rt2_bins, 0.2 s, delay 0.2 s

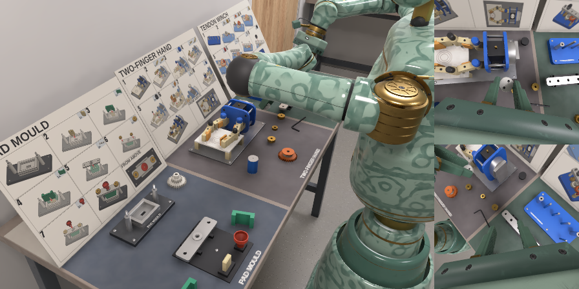R 440 -278 956, 22 40 -89, 86 -50 -1, 45. L 462 -64 916, 48 -14 -87, -27 -96 0, 28. Base. Camera 65 969 1539, 40 -71 -58, -87 -49 0

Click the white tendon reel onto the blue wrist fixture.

0 128 128 128 128 128 128 151 144 131 136 128 128 158 255 128 128 128
